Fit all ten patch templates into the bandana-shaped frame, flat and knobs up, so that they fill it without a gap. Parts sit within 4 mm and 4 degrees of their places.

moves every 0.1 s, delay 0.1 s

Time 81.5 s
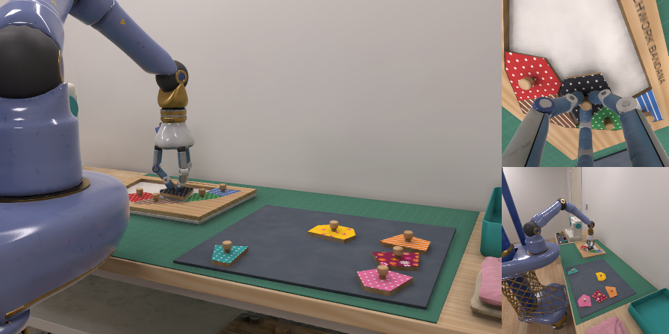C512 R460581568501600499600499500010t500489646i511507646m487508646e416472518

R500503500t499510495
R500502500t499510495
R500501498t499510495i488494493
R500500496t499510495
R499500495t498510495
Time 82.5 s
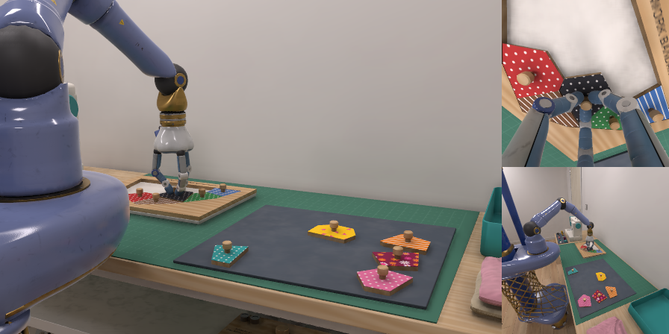C512 R460583565501600499600499500010t500489646i512507646m487508646e416471517

R500499498t498510495
R500499499500500500500t498510495
Rt498510495
Rt498510495
R500500500t498510495
Rt498510495
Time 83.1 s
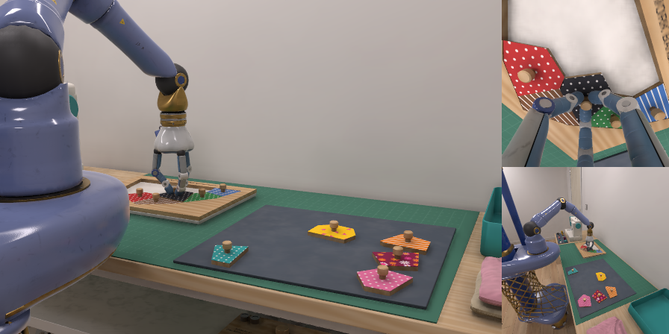C512 R460582564500600499600500500010t500489646i512507646m487508646e416471517

Rt498510495
R500500500500501500500t498510495
R500500500500502500500t498510495
R499501500500502500500t498510495
Rt498510495
R500501499t498510495
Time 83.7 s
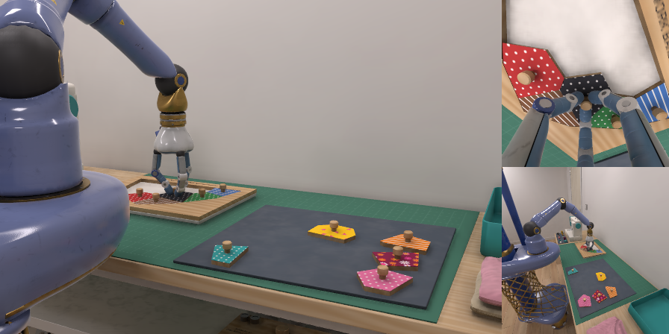C512 R460583564500600499600500498010t500489646i512507646m487508646e416471518

Rt498510495
Rt498510495
R500499500t498510495
Rt498510495m517490489
Rt498510495
Rt499505498i494497497m509495495
Rt500501500i499500500m500500501
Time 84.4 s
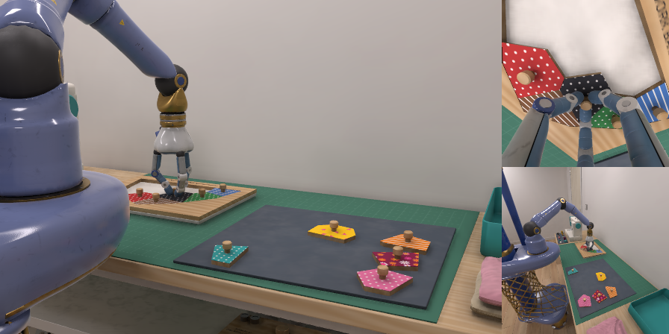C512 R460583564500600499600500498011t500488647i512507646m487508646e416471518

Rt500499500i501500500m499501500
Rt500498500i501501500m499501500
Rt500498499i502501499m499501499
Rt500497499i502501499m498501499
Rt500491500i507504500m493504500
Rt500490500i508504501m492504500
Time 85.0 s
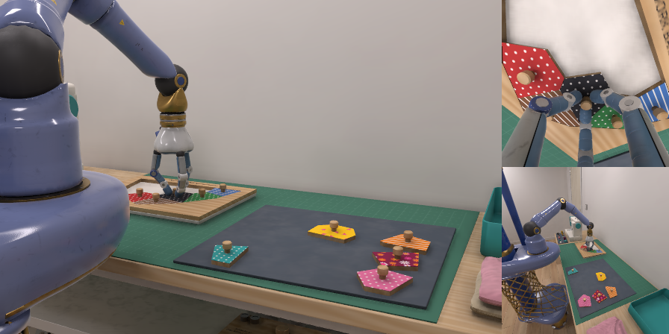C512 R460583564500600499600500498020t500483646i515509646m484510646e416471517

Rm495503500
Rt500496500
Ri501501500
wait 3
R500499500
R500498499
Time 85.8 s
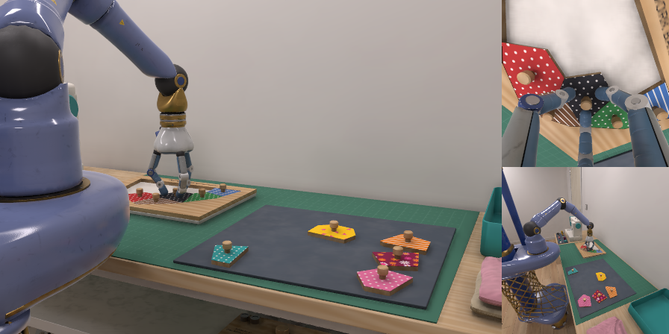C512 R460583564500600499600500498033t500475647i521512647m479513646e416471517

R500494499
R501489500
R501485500
R501483500
R500484500
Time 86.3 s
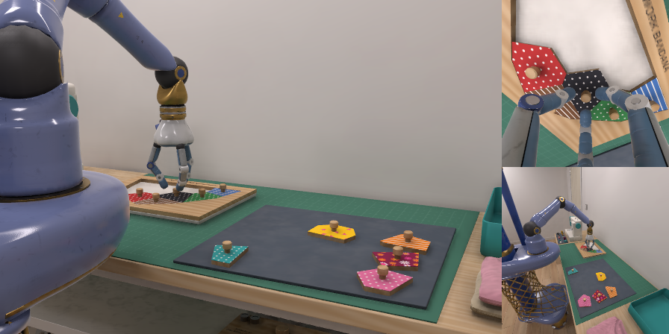C512 R460577564500600499600500498033t500475647i521512647m479513646e415467515

R499487500
R499491500
hold
hold
hold
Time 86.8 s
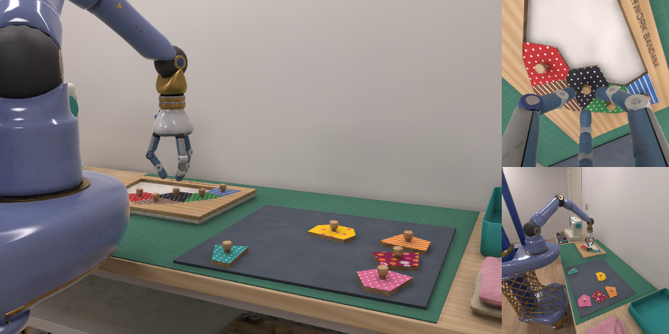C512 R460573564500600499600500498033t500475647i521512647m479513646e415465514

R506499496
R512498492
R519496486
R524495481e510493497
R529494476
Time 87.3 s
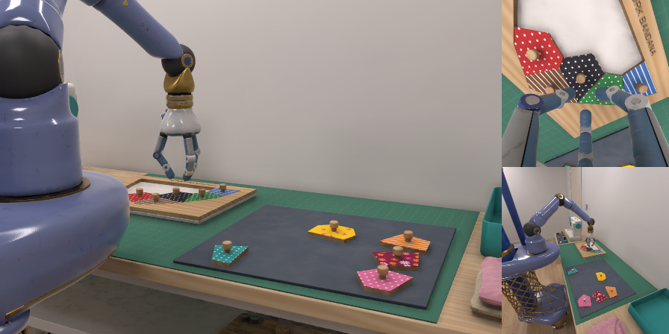C512 R467571558500600499600500498033t500475647i521512647m479513646e419463513

R532495473
R534495472
R536495472
R537495473
R539496474
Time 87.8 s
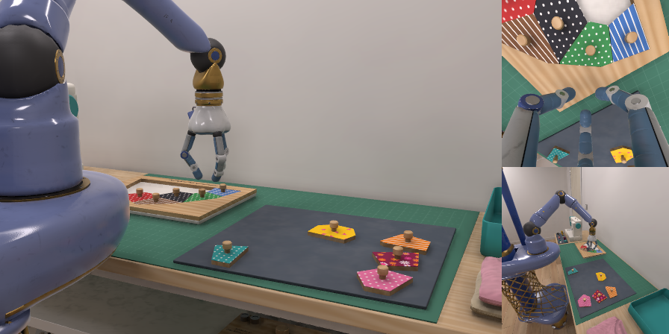C512 R486569544500600499600500498033t500475647i521512647m479513646e430458510

R540496473e523499497
R539497472
R539499472
R539500472
R538500472
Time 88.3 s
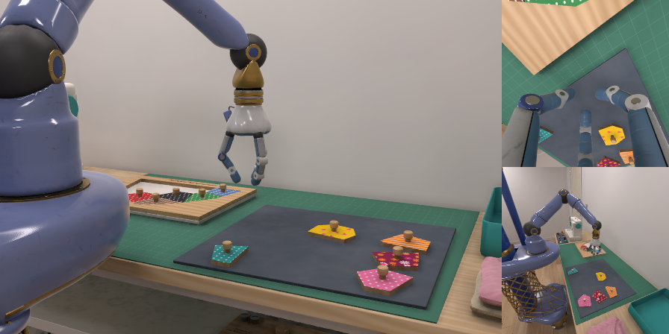C512 R507568528500600499600500498033t500475647i521512647m479513646e445458507

R537499472501500499500
R537500473e526505494
R537501473
R538503472
R538504471
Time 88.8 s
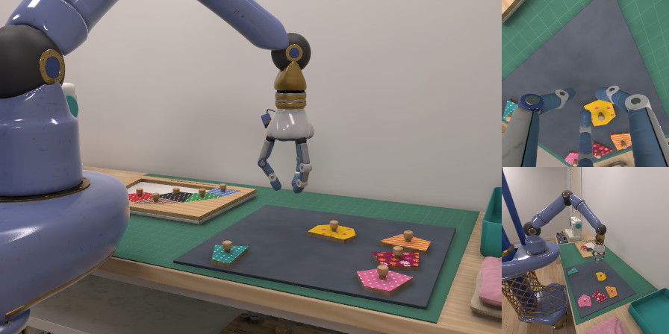C512 R529569512500600500600500498034t500475647i521512647m479513646e460461503

R534505474
R528505479
R521504484
R516503488
R511502493
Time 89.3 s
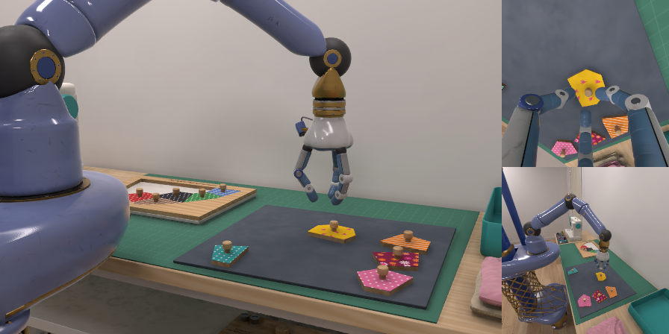C512 R541571503500600500600500498034t500475647i521512647m479513646e472465499

R506501495
R502500498
hold
R500500500
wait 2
R500502499
R500506499
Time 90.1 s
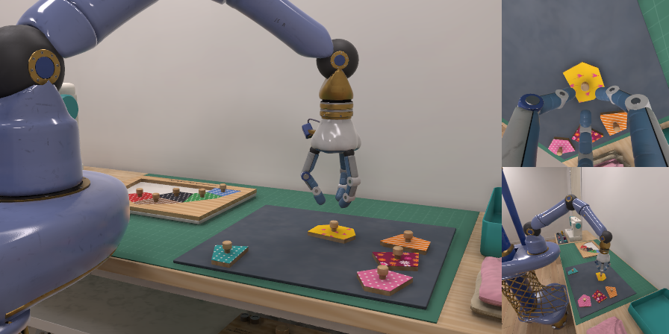C512 R543571501501600500600499498034t500475647i521512647m479513646e473466498

R500510500e502507504
R500513500
R499514500
R499516499
R500514499
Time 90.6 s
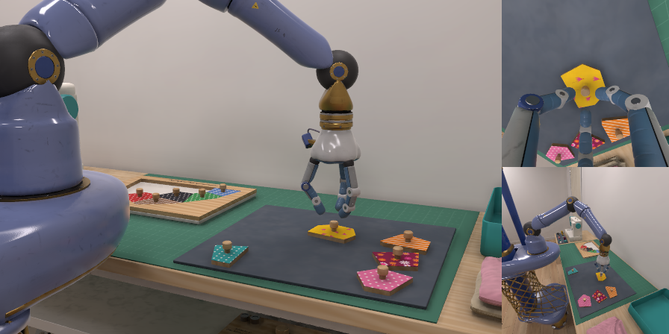C512 R543579501501600500600499498034t500475647i521512647m479513646e475470500

R501512500
R500509500
R499505500
R499502500
hold
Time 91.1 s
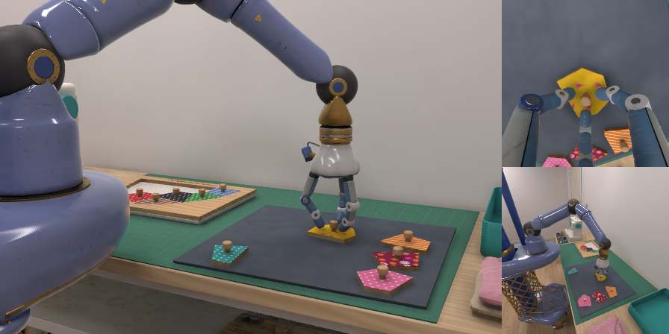C512 R543583501501600500600499498034t500475647i521512647m479513646e476472500

hold
hold
Rt500505500i496498500m504497500
hold
Rt500505500i496498500
Rt500505500i496497500m504498500
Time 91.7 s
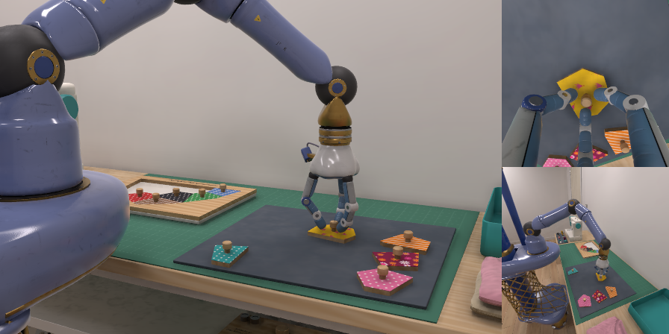C512 R543583501501600500600499498025t500480647i518511647m482510646e476472500

Rt500505500i496497500m504498500
Rt500505500i496497500m504498500
Rt500505500i495498500m504497500
Rt500505500i495498500m504497500
Rt500505500i495497500m504497500
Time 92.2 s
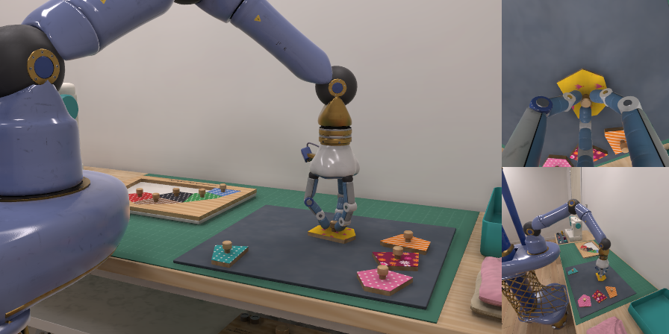C512 R543583501501600500600499498014t500487647i513508647m487508647e476472500

Rt500503499i496497498m504498498
Rt500509495i488493493m512494493
Rt500514491i481489487m519490487
Rt500516491i480488486m520489487
Rt500515491
Rt500514492
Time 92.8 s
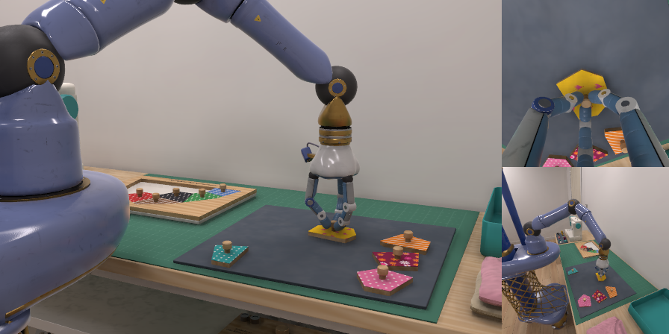C512 R543583501501600500600499498010t500488646i512506646m488507646e476472500

Ri480489487
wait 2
R500493500
R500486501500499500500
R496482503500495500500
R493482506500491501500
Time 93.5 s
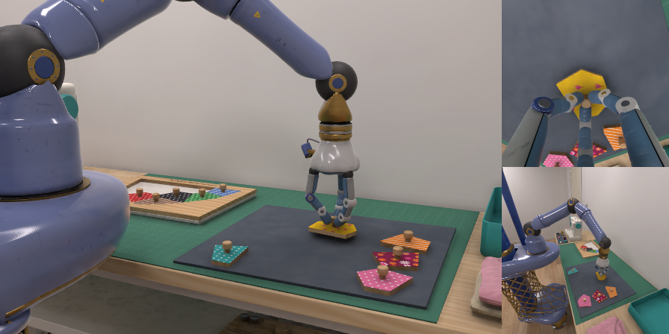C512 R543579501501600500600499500010t500488646i512507646m488507646e474469500

R491483509500487501500
R489487510500483500500
R488492511500482500500
R488494512500482500500e490494502
R488495513500482501500
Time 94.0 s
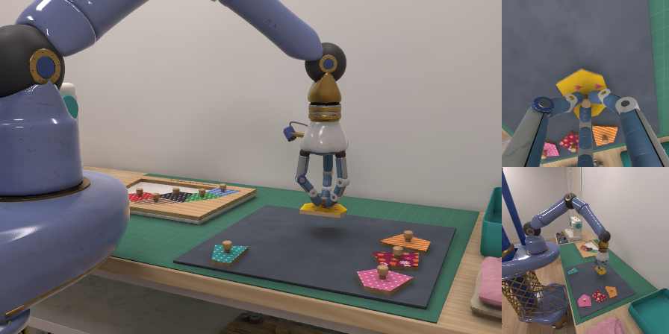C512 R537572506501600500596499527010t500488646i512507646m488507646e469463499

R488495514500482501500
R488497515500482500500
R487499516500482500500
R486499516500482500500
R486499515500482500500
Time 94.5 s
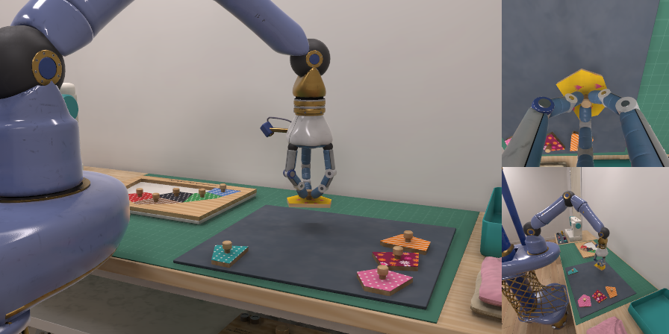C512 R530571515500600500581499558010t500488646i512507646m488507646e465460499

R485499515500482500500
R485498516500482501500
R485497516500482500500
R484497516500482500500
R483498517500482500500
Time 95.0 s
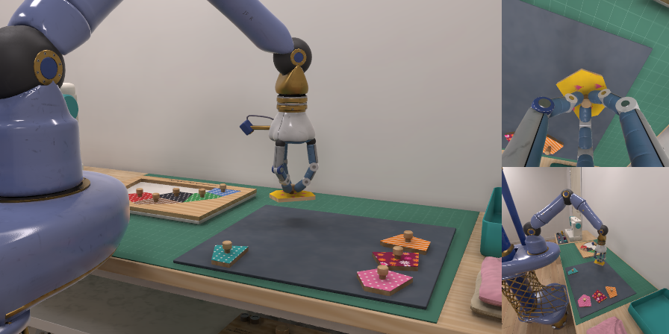C512 R522570523500600500557499582010t500488646i512506646m488507646e461458500

R483499518500482500500
R484499518500482500500
R484500518500482501500
R484500518500482501500e492500505
R484500516500482500500
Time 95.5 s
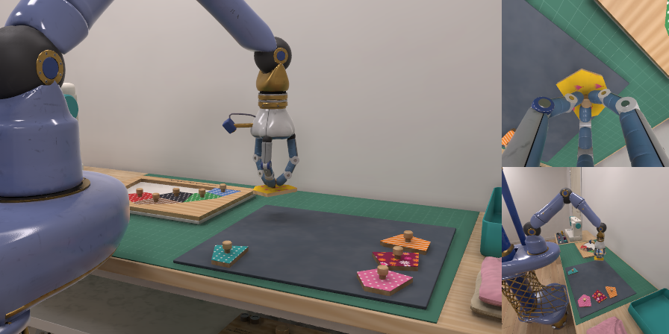C512 R513570533500600500526500596010t500488646i512506646m488507646e457457501

R485500516500482500500i479490486m519490488
R485500517500482500500
R485500518500482500500
R485499518500482500500
R485499516500482500500
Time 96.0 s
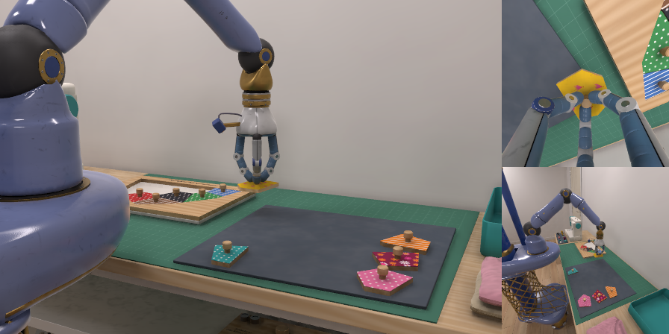C512 R505570542500600500492500600010t500489646i512507646m488507646e454457503

R485499516501482500500
R485499516501482500500
R485499516500482500500
R485500516500482500500
R485500516500482500500
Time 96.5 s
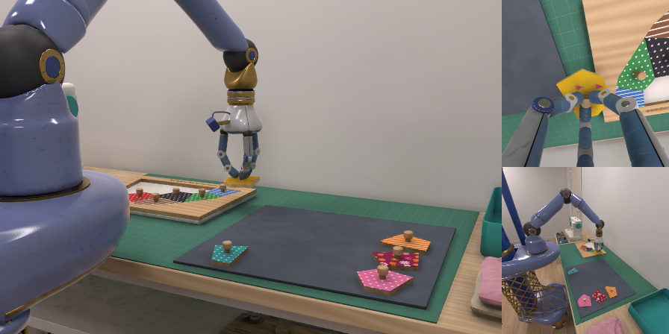C512 R496569552500600500456500590010t500489646i512507646m488507646e452457504

R485500516500482500500
R484500516500481500500
R484501516500482500500
R485500516501482500500
R485500515501482501500
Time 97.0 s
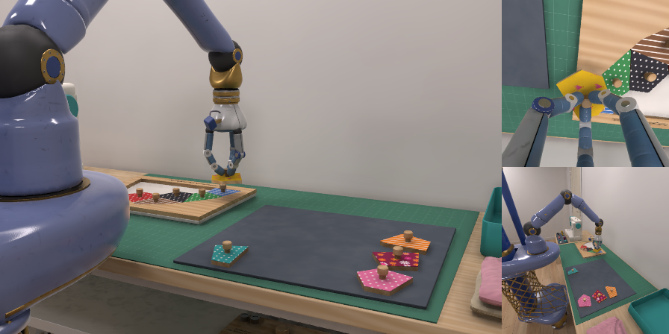C512 R489570560500600500431500572010t500489646i512507646m488507646e450459507

R485500515500482500500e495506506
R485502516500482500500
R485502516500482500500
R486501515501482500500
R486501515501482500500
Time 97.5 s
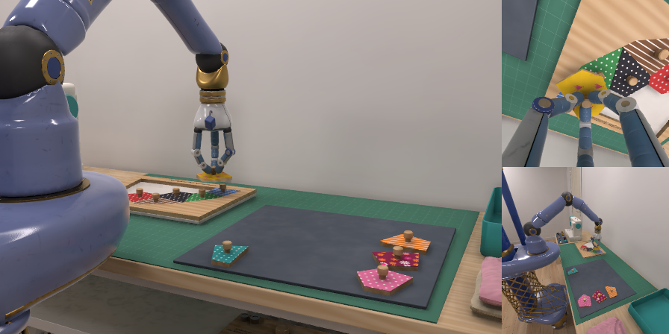C512 R481570569500600500411500545010t500489646i512507646m488507646e449462509

R487501514500482500500
R487502514500482500500
R487502513501482500500
R487502512501482500500
R488502511500484500500
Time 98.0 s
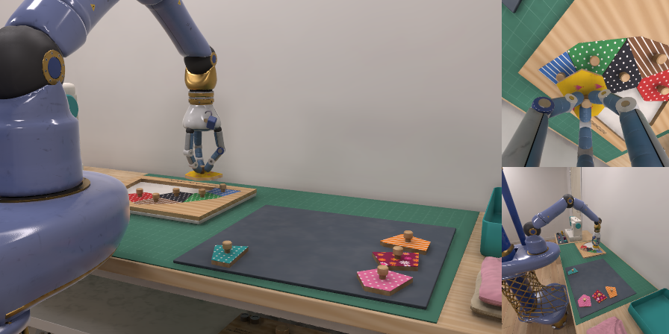C512 R474571576500600501401500512010t500489646i512507646m488507646e448466512

R490504510500486500500
R492505509500489500500
R494506507501491500500
R496510504501493500500
R499512502
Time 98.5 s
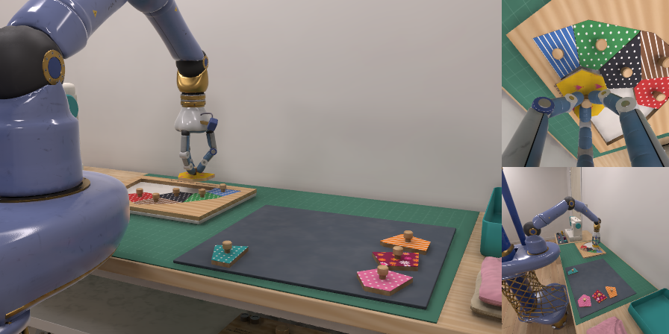C512 R469574581500600501401500489010t500489646i512507646m488507646e448470514

R500511501500499500500
R500508500
R500505499
R501503499
hold
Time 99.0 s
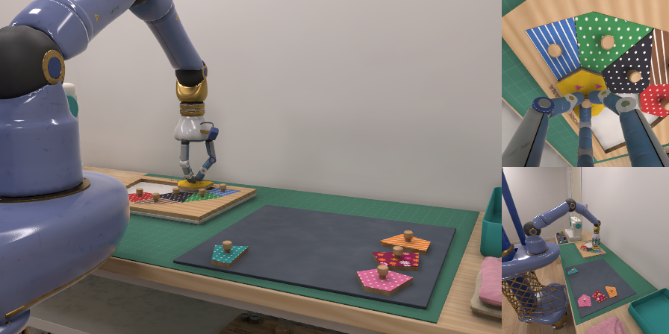C512 R469579581500600500401500487010t500489646i512507646m488507646e448472515

R500500500
Rt500513493m520491487
hold
hold
R499500501499499501500
R499500501499498502500
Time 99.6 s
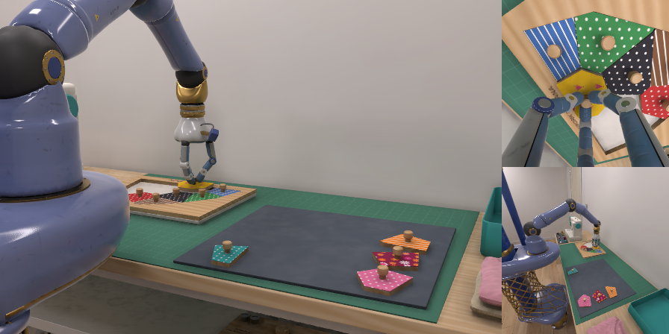C512 R469579581499600500401499487010t500489646i512507646m488507646e449473516

R499500501499498502500
R500500500
R500502500
R500504500
R500504500
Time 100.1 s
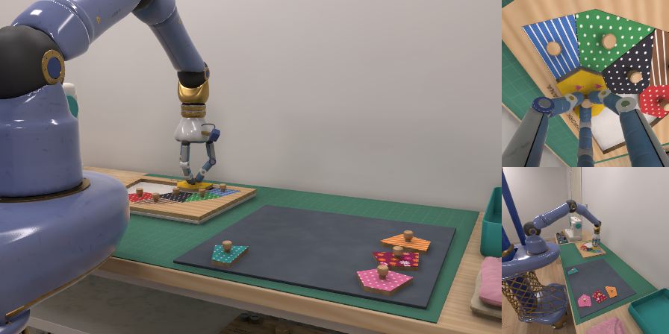C512 R469580581497600499401497485010t500489646i512507646m488507646e450474516

R500503500
R500503500
R499503500
R500502500
R502501500
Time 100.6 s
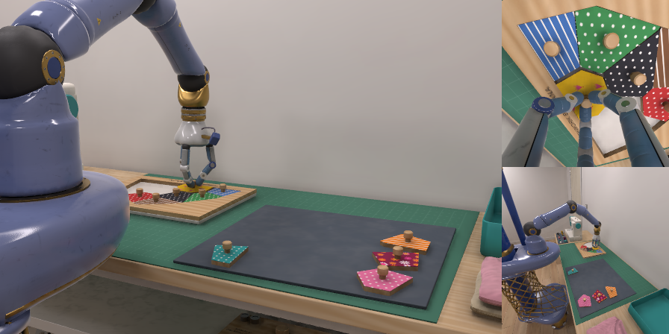C512 R469582582497600499401497485010t500489646i512507646m488507646e450475517

R503500499
R503500499
hold
R502500500
hold
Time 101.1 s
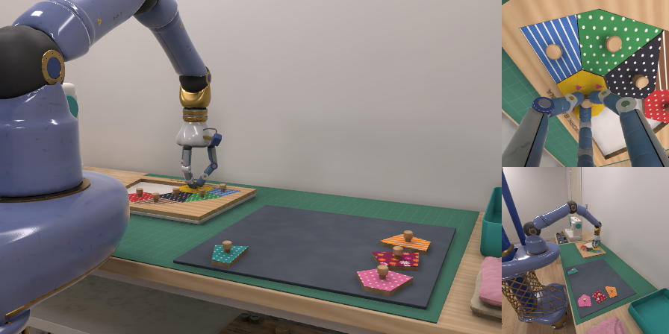C512 R470582581497600499401497485010t500489646i512507646m488507646e450476516

hold
hold
Rt500506497i489494494m511495495
Rt500499500i499500500m501500500
Ri501500500m499500500
Rt500498500i501501500m499501500
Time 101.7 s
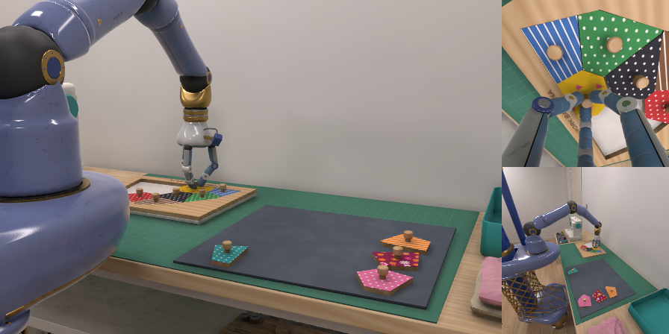C512 R470582581497600499401497485014t500487646i514508647m487508647e450476516

Rt500498499i501501499m498501499
Rt500497500i502501499m498501499
Rt500491500i507504499m492504499
Rt500490501i508504500m492504501
Rm494503501
Ri503501501
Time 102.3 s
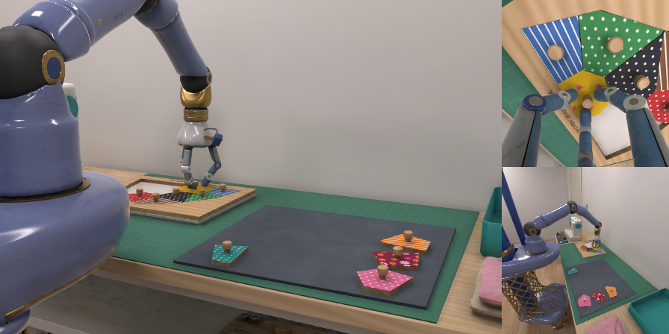C512 R470582581497600499401497485032t500477646i521512646m479512646e451476517

Rt500498500
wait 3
R500498499
R500496499
R499493499e496495499
R499489499
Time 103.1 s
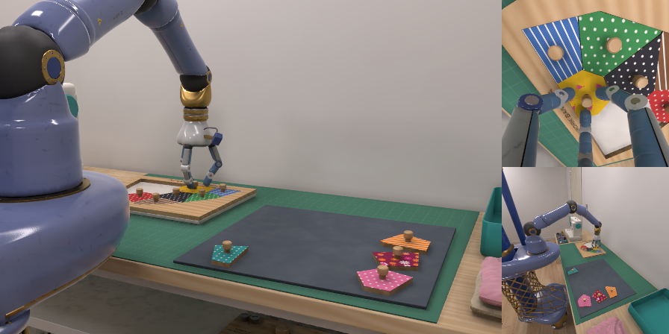C512 R470581581497600499401497485034t500475646i522512647m479512647e450474516

R499485500
R501482500
R501484500
R500488500
R500493500
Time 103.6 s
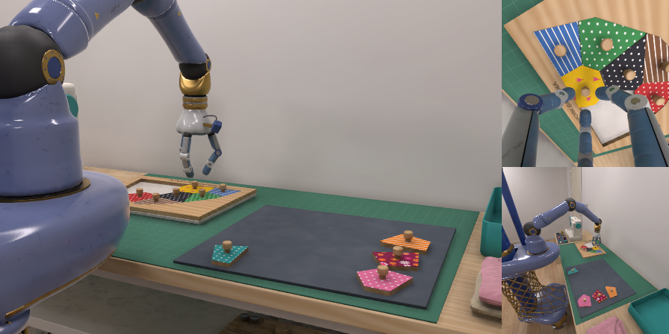C512 R470573581497600499401497485034t500475646i522512647m479512647e449470514

hold
hold
hold
R504499495500502500500
R508498488500505500500
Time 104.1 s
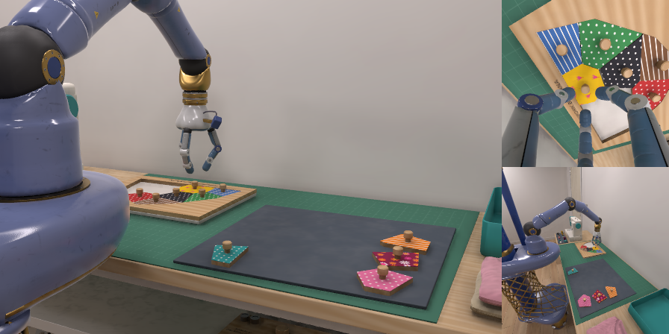C512 R470572581497600499401497485034t500475646i522512647m479512647e449469514

R512497480500508500500
R516497474500511500500
R520496467499513500500
R523496462499515499500
R525496459499516499500
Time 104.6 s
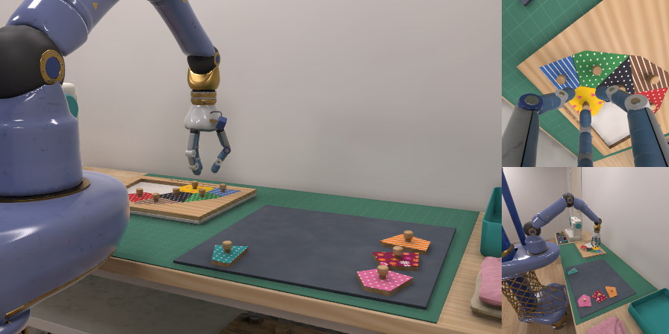C512 R478571567497600500400497504034t500475646i522512647m479512647e452460506

R525495459499516500500e505482483
R527496459499516500500
R528496459499516500500
R528495457499516500500
R526495457499516500500
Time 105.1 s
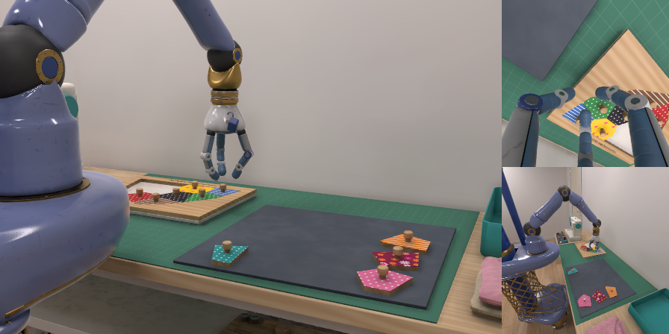C512 R493569545498600500406498534034t500475646i522512647m479512647e456451496

R524496458499516500500
R524497459499516499500
R524499459499516499500
R523500459499516500500
R524500459499516500500e509496488
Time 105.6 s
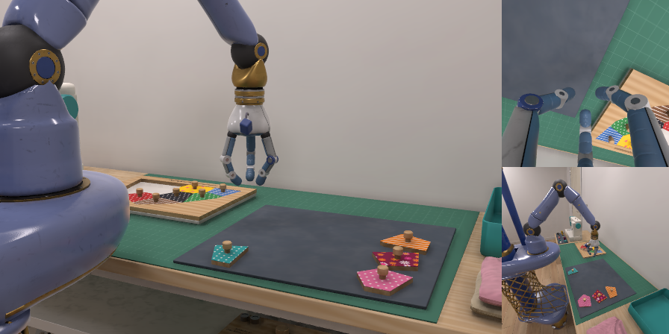C512 R505567522499600500421499561034t500475646i522512647m479512647e461446487

R526499459500516500500
R526499459500516500500
R526499459499516499500
R525500459499516499500
R524500459500516500500
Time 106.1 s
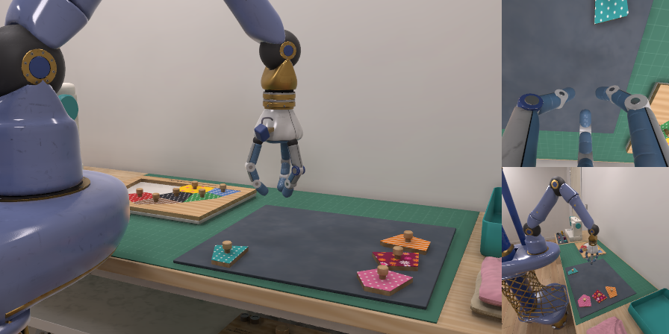C512 R519567500499600500442500582034t500475646i522512647m479512647e468445479

R525501458500517500500
R524502460499516500500e513505492
R525502460499516499500
R526501460500516499500
R525503459500516500500
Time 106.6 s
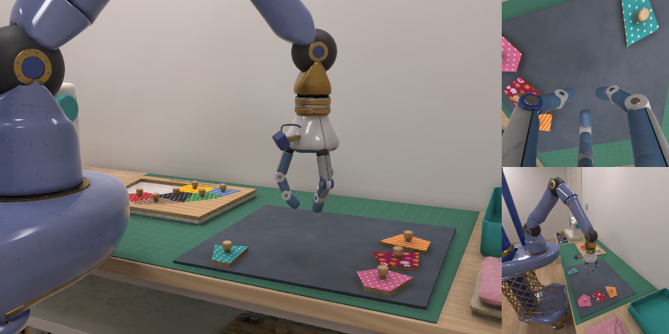C512 R533568476499600500473500596034t500475646i522512647m479512647e476448472

R525504459500516499500
R524505459500516499500
R523505459499516499500
R522504464499514500500
R520503471500512499500
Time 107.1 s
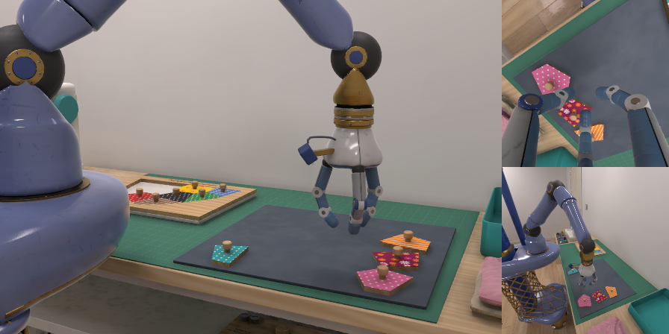C512 R545570456500600500499500600034t500475646i522512647m479512647e486454465

R516502477500509499500e511510494
R512502483500507499500
R509501488500505499500
R506501492500503499500
hold
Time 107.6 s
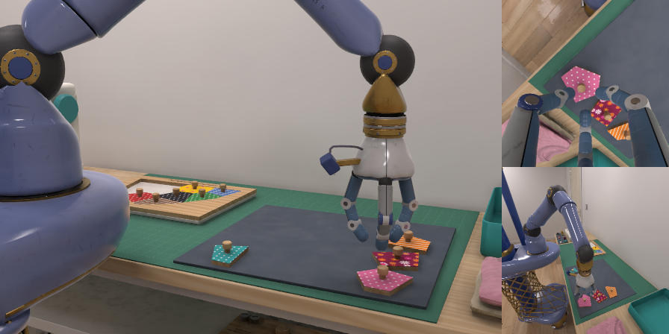C512 R552571445500600500513500599034t500475646i522512647m479512647e490458462

hold
R500499500500500500500
hold
hold
R500503500
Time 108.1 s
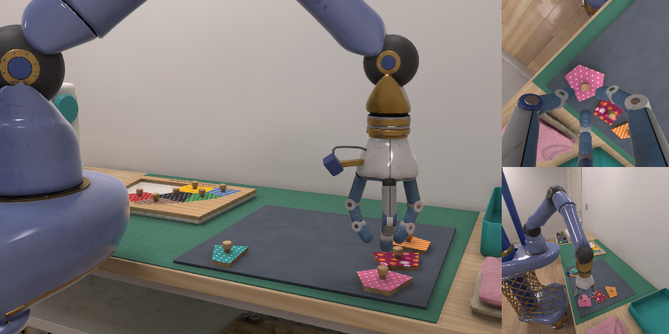C512 R552571445501600500514500599034t500475646i522512647m479512647e490458462

R500506500
R500510500
R500513500
R500516499
R500516499
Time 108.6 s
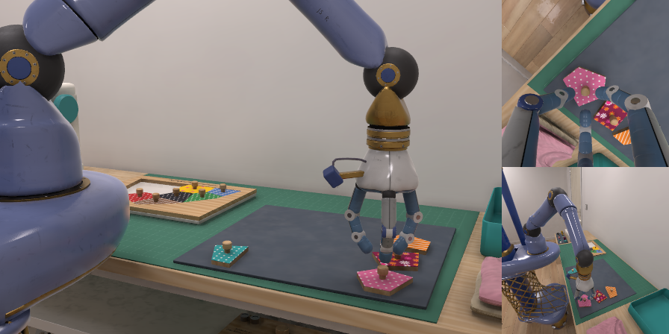C512 R553577445500600500514500599034t500475646i522512647m479512647e493461461

R499514500
R499511500
R499509500
R500506500
hold
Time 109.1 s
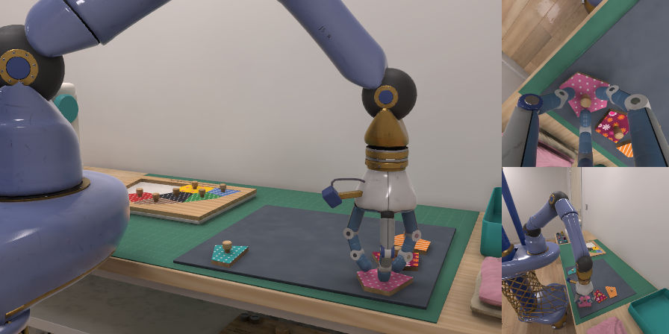C512 R552583445500600500514500599034t500475646i522512647m479512647e495464461

R500500500
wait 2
Rt500504500i495497499m504498500
hold
Rt500504500i495497500m504497500
Rt500504500i496498500m504497500
